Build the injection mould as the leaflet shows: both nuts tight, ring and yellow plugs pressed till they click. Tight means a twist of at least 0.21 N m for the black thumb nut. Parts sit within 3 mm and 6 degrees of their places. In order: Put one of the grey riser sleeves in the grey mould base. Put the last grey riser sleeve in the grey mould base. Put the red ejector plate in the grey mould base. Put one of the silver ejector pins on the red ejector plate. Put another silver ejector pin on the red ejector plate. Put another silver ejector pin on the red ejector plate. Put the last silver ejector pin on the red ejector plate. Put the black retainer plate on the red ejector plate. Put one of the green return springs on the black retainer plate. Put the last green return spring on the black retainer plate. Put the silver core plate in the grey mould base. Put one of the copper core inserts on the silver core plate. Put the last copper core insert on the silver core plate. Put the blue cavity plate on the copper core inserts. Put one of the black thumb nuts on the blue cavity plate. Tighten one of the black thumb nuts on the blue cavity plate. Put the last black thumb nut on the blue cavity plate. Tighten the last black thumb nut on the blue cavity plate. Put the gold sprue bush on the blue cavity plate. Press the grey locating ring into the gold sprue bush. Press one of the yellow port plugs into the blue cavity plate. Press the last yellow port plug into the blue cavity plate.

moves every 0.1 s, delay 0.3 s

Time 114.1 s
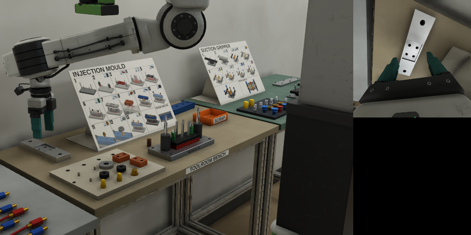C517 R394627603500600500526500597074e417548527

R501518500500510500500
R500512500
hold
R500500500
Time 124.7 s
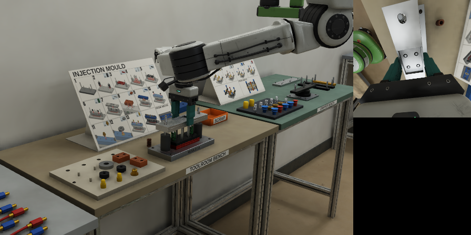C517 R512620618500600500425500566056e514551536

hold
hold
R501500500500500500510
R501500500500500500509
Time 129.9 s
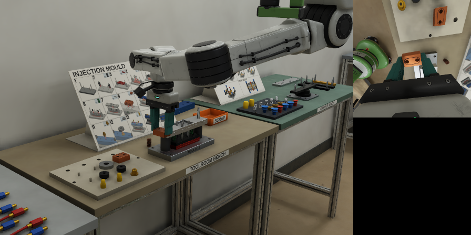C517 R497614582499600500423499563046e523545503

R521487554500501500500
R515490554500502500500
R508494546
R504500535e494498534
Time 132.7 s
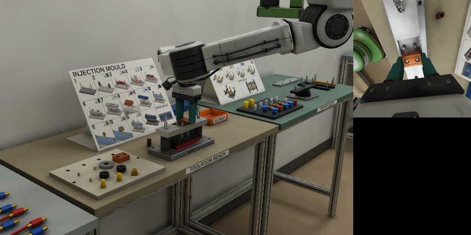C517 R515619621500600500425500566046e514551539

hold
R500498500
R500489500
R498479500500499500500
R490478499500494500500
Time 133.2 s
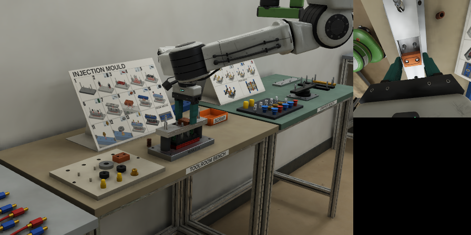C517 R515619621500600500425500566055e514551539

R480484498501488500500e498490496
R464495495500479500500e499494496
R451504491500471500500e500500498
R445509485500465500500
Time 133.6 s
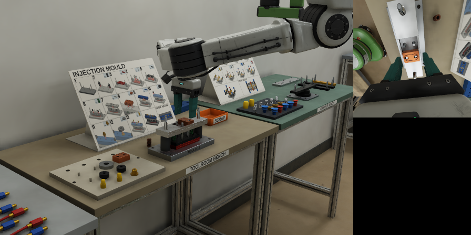C517 R513612621500600500423500563055e513548539

R445510479500462500500
R448511471500461500500
R452511464500461501500e503505486
R458511458500461501500e504503481
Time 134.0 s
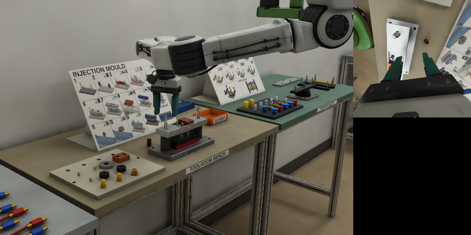C517 R494613617500600500404500528055e513547537

R464511454500462501500e506506478
R471510451500464500500e507506476
R477511452500468500500e507506477
R485517463500477501500e507509482
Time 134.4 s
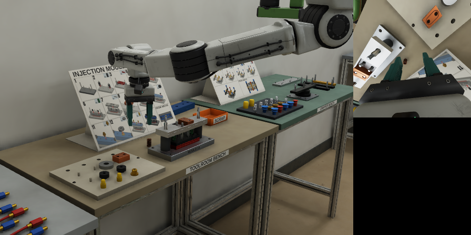C517 R473618603500600500405500470055e514550532

R492523476500486501500e506513491
R496526488500494500500e504512499
R499524497500498500500
R500514500
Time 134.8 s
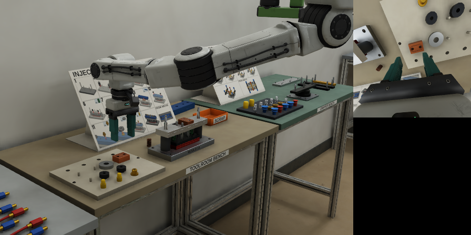C517 R463623584500600500428500430055e517553523

R500504500
hold
hold
hold
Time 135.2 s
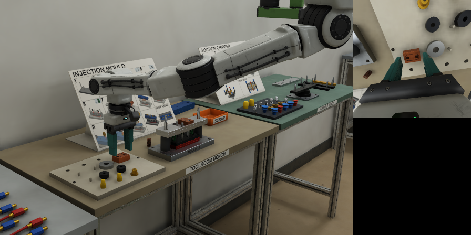C517 R462633581500600500433500426055e519557523

hold
R501506501
R501512501500501500480
R501511501
R500505500
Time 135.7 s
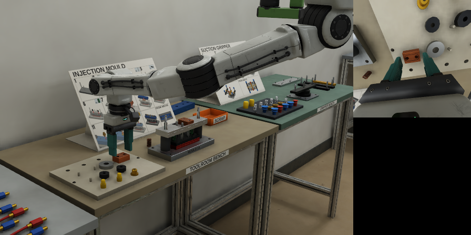C517 R462633581500600500433500426055e519558523

hold
hold
hold
hold
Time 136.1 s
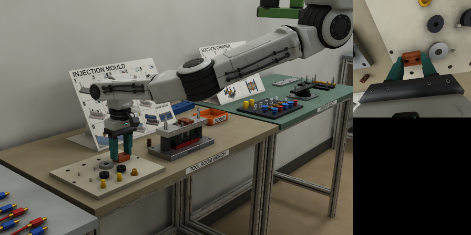C517 R462637581500600500432500427046e519560524

R500487500
R501475503500502500500
R504470515500510500500
R510473529500519500500
R518476542500529500500e491485518
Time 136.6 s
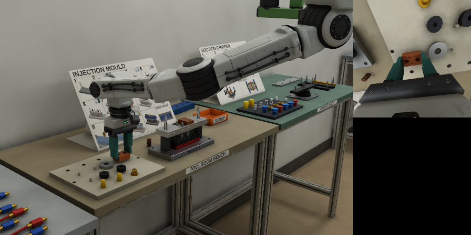C517 R462634581500600500432500427046e519559524

R525477547500536500500e491485521
R531479546500539500500e493488519
R536479540500540500500e494489515
R542478532500541500500e496489507
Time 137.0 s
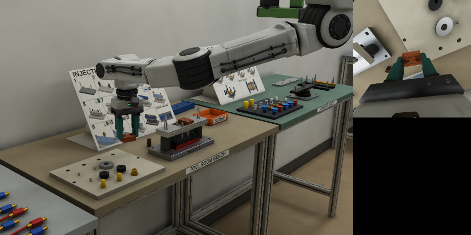C517 R468623595500600500411500454046e516553527

R547478526500540500500e497490503
R552479518500539499500e498491499
R553481511500538499500e498490498
R546487505500531500500e499492496
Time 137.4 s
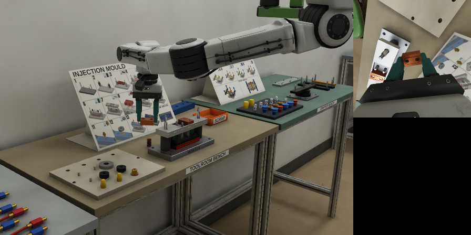C517 R484614611499600500401499513046e514548533

R536494501500523500500
R522506499500513499500
R510515499500505499500
R503512500
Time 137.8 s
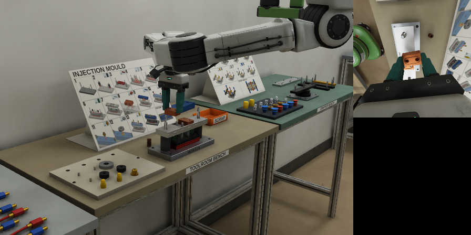C517 R505607615499600500420499560046e513544533

R501504500500500500500
hold
hold
R500503500
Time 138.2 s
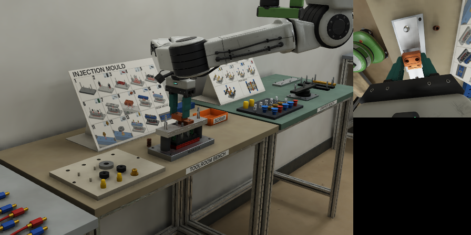C517 R509612615500600500425500566046e514547532

R500508500
R500509500
R501507501
R501506501
R500507500
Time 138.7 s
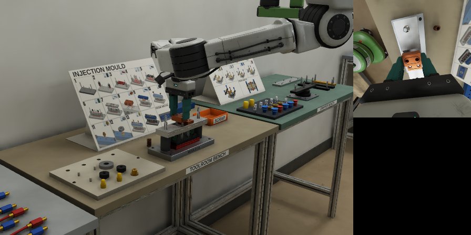C517 R509614615500600500425500566046e514548532

R500506499
R500505499
R500503500
hold
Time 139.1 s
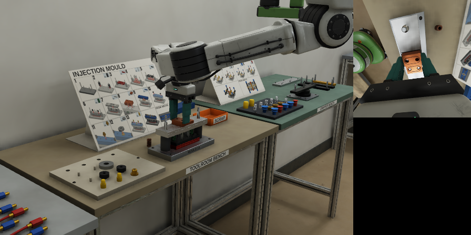C517 R509617615500600500425500566046e514550533

hold
R500501500500500500510
R500501500500500500509
hold
hold
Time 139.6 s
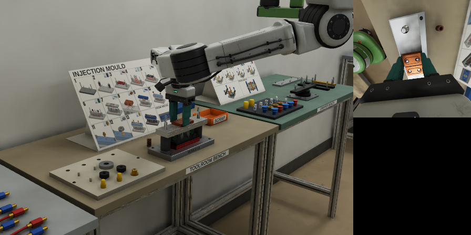C517 R509619615500600500425500566046e515551533

hold
R501499500
R501494500
R500484500
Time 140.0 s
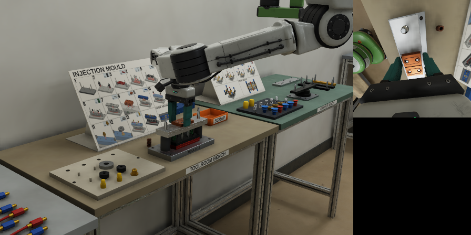C517 R509619615500600500425500566055e515551533

R497480500500500500519e496485500
R492482500e497487499
R487489500e498492501
R483499499
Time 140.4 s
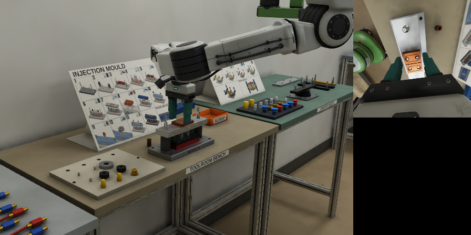C517 R509615615500600500425500566055e514550533

R485505499
hold
hold
R500500500
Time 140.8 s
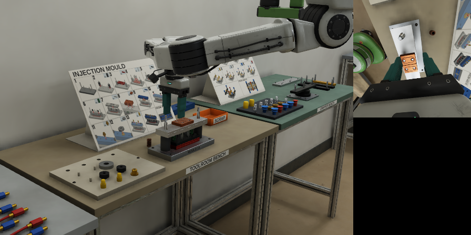C517 R503612615500600500425500566055e513546533

hold
hold
hold
B501498499
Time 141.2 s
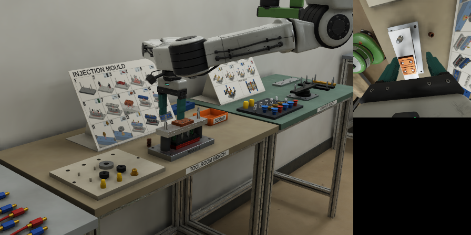C517 R502613615500600500425500566074e513546533

B506492493
B512485486
B517477480
B522470474
B526465469
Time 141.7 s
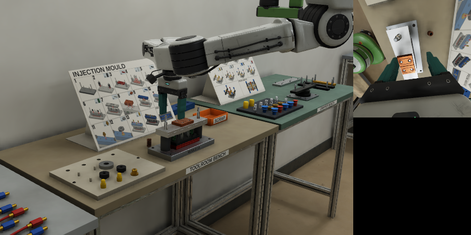C517 R503612618500600500426500567074e513546537

B529461465
B531458463
B532456462
B532456462
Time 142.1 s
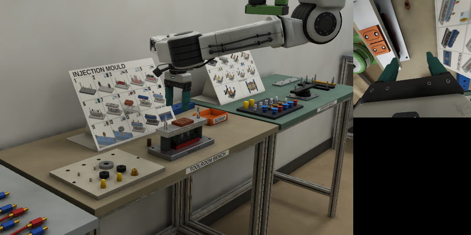C517 R508613648500600500431500573074e512546565

B531459463
B528463466
R500499499 B524467471
B519474477
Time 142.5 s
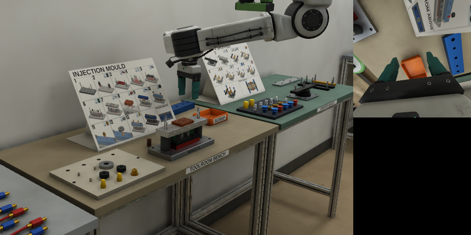C517 R521613690500600500440500580074e515546608

B514482484
B508490491
hold
hold
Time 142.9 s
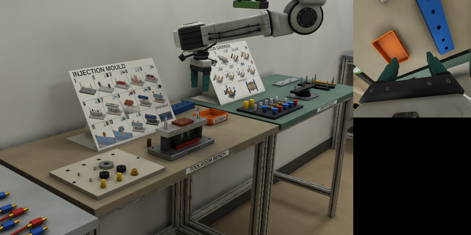C517 R534613721500600500448500585074e521546640

hold
hold
hold
R488506503500495500500
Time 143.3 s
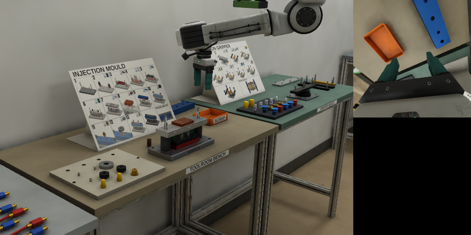C517 R536612726500600500449500586074e522546645

R474514507500489500500
R460522510500483500500
R452526512500480500500
R452528512500480500500
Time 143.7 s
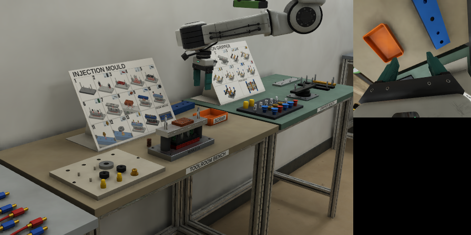C517 R534613727500600500447500585074e522547646

R458529510500483501500e508511518
R473528506501489501500e506509514
R487524503501495501500
R496515501
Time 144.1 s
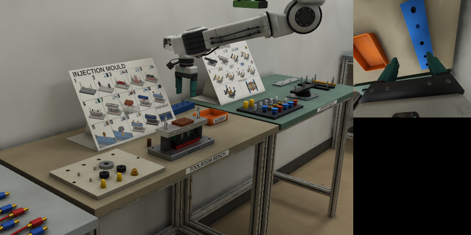C517 R515624732501600499426501567074e524553651

hold
hold
hold
hold
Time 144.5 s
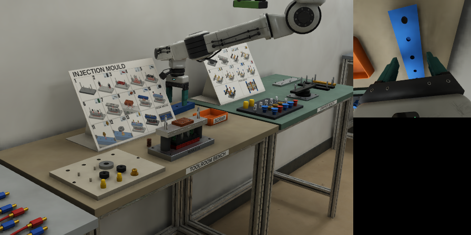C517 R508634733501600500419501559074e527556655

hold
R501499502
hold
hold
hold
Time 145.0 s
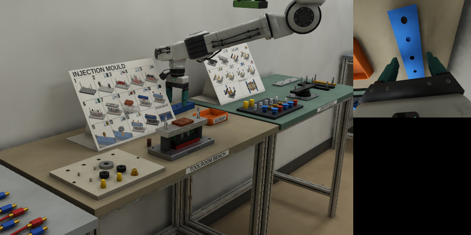C517 R508634733500600500419500559074e527556655

R500504500
R500510500
R500514500
R500515500500500500471
R500511500
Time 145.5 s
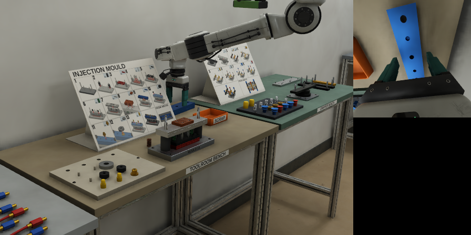C517 R508635734500600500419500559074e527557656

R500505500
hold
hold
hold
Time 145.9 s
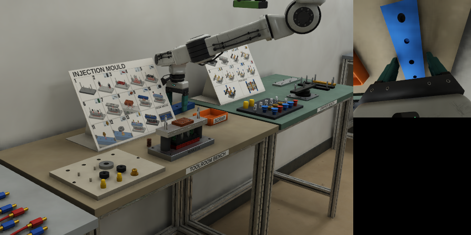C517 R508641734500600500419500559074e529560657

hold
hold
hold
R501487500
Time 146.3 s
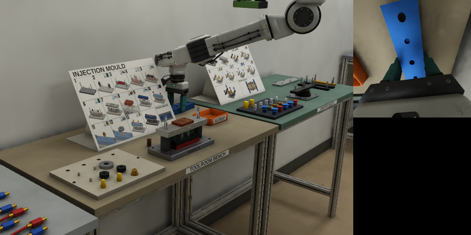C517 R508641734500600500419500559056e529560657

R504473499
R514459496e489480485
R526452492e488479480
R534451489e489480479
R538452488e490479482
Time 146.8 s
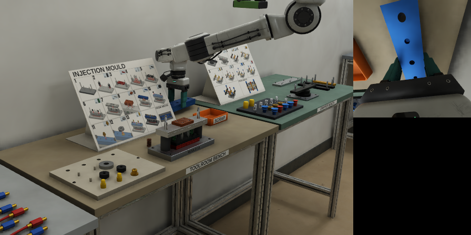C517 R509634734500600500419500559056e528558656

R538455488e492480486
R536458489e494482490
R528466491e496485494
R520476494e498490498
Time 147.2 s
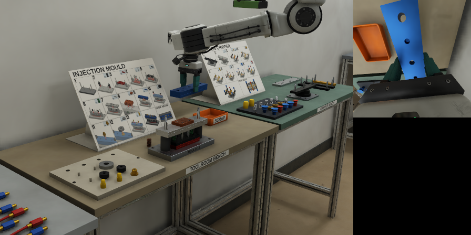C517 R524615729500600500419499559056e523549647

R510486497e499494500
Re499496499
hold
hold
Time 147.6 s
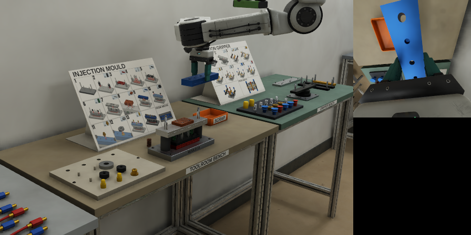C517 R534603725500600500419500559056e521543644

hold
B498503502
B493508508
B488515514
B483521519
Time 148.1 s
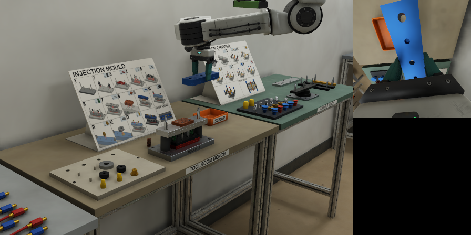C517 R534603725500600500419500559056e521543644

R500497499 B479525524
B475529528
B472533531
B470535534
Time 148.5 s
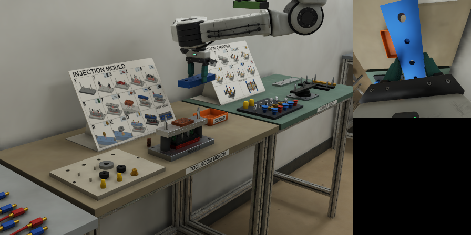C517 R528603711500600500417500556056e518542629

B469536535
B469536535
B469536534
B471534532
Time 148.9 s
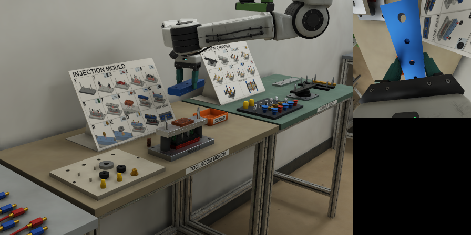C517 R516603678500600500412500547056e513542595

B474531530
B477527526
B481522521
B486516516
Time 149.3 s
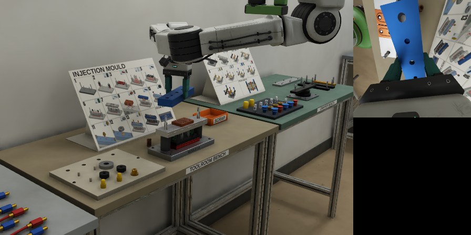C517 R506602640500600500407500538056e512543558

B492510510
hold
hold
hold
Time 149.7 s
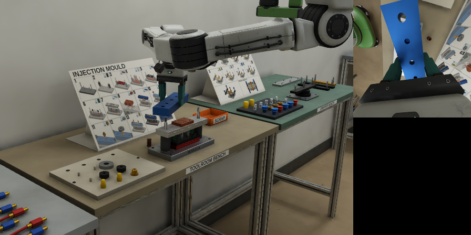C517 R502602616500600500405500532056e514543534

hold
hold
hold
R510494499500506500500
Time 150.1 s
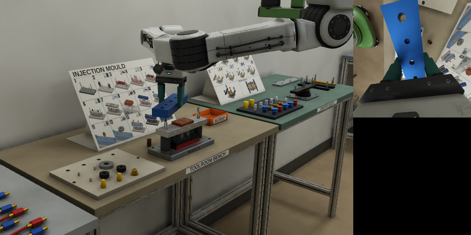C517 R501603613500600500405500531056e514542531

R521491498500513500500
R531488497500520500500
R535488496500523500500
R530493497500520500500
